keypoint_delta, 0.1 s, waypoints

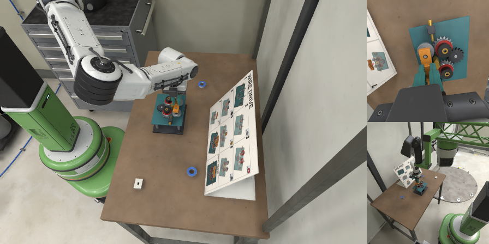R -74 798 646, 0 100 0, -99 0 12, 11. Base. Camera 935, -5 83 56, 100 6 0

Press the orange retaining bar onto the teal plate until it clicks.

R500500500509501499491501500 B500500500
